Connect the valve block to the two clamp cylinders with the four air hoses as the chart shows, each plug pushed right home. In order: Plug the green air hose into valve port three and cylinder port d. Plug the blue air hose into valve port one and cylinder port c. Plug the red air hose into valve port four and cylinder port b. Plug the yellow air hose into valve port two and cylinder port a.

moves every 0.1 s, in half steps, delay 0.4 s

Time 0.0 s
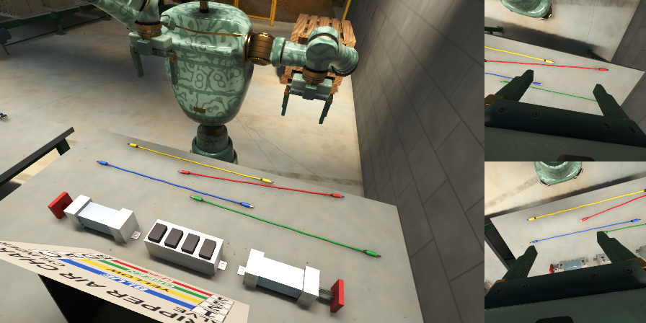C543 R441587432500600501596501471110e383533475 L558603414500600501596500471110e599574467

hold
R501492502 L499492503
R499478503e501486502 L499478503e500484500
R499466503e499476503 L501468502e499470503
R499468503e501472502 L501468502e499468503
R500482500e502484499 L500480500e499482498
Le501500497
L499500498
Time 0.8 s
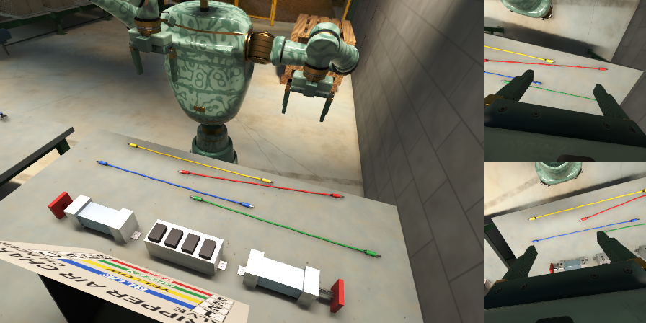C543 R441583432500600501596501471110e383531475 L558599414500600501596500471110e599571467

hold
hold
hold
B501501500
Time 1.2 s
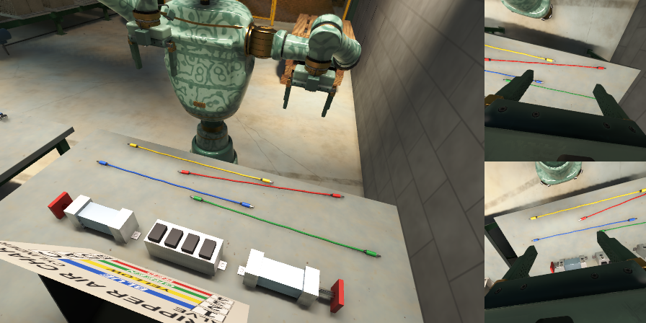C543 R441581432500600501596501471110e383529475 L558597414500600501596500471110e599569466

B504503500
B507507500
B511511500
B515514500
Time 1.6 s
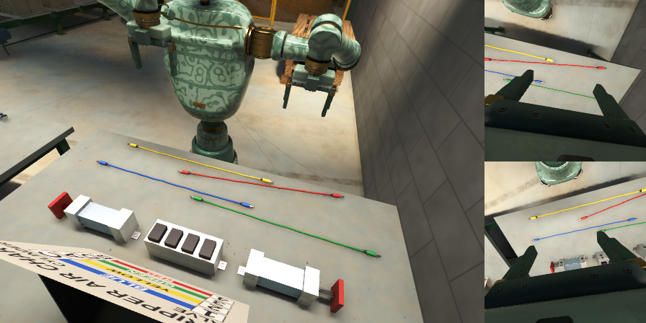C543 R441581432500600501596501471110e383529475 L558596414500600501596500471110e599569466

B519518501
B522521501
B524522500
B526524500
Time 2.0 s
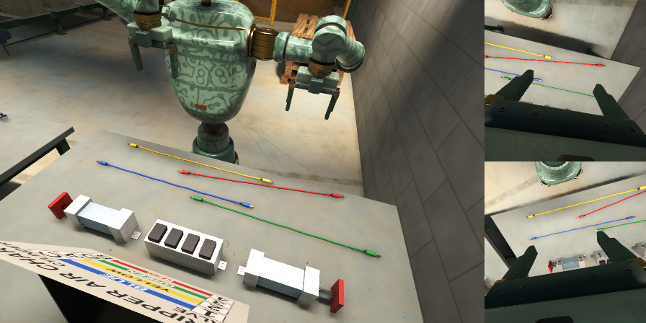C543 R444581426500600500596501471110e386529469 L561596408500600501596500471110e602569460

B527526500
R500500500 B528527500
B529527501
B529527501
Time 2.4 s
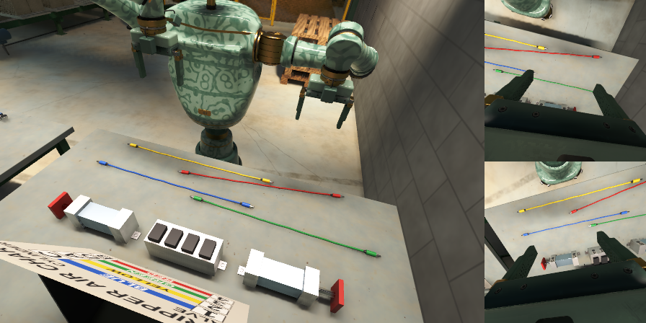C543 R450581413500600501596501471110e393529456 L568596396500600501596500471110e608569448

B528527500
B526525500
B524523501
B522521501
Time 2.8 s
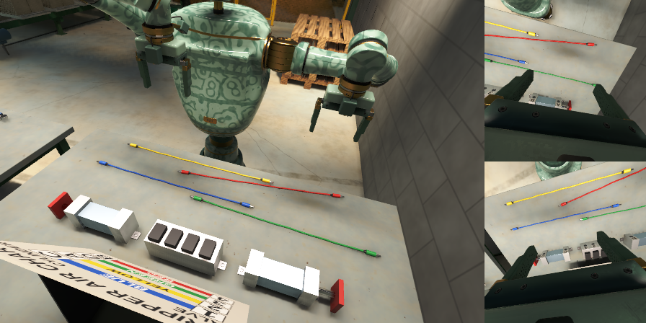C543 R458581398500600501596501472110e400529441 L575596381500600501596500472110e616569433

B519518500
B516515500
B512511500
B508507500
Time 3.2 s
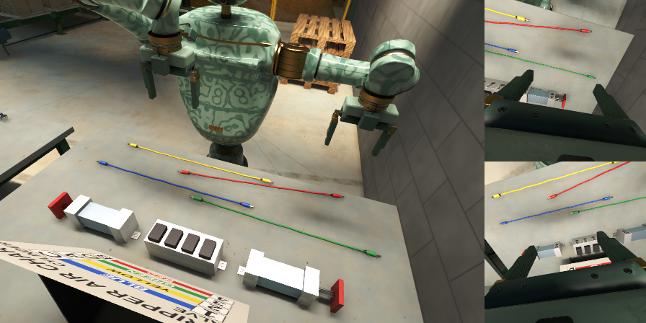C543 R465581385499600501596501472110e407529428 L582596368500600501596500472110e623569420

B504504500
hold
hold
hold
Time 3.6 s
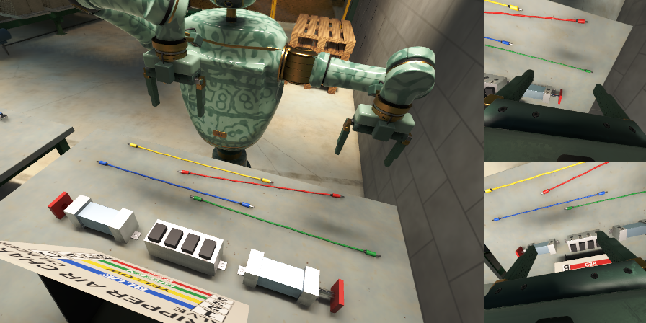C543 R469581378499600501596501472110e410529421 L586597361500600501596500472110e626569414

hold
R500500500500500500460 L502502499499502498460
R501506502498504501460 L506508494488516493460
R501514502498510501460 L510518489480532487460
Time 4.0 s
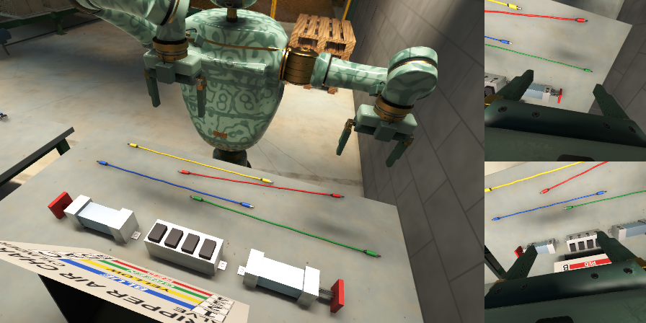C543 R469581378500600501596501472110e411529421 L586596361500600501596500472110e626569413

R503526501499518503460 L516528477474546474460
R503538501501522504462 L518536465471556464460
R503544501502524503500 L516536456471560459500
R504542499502524503500 L513534451473562458500
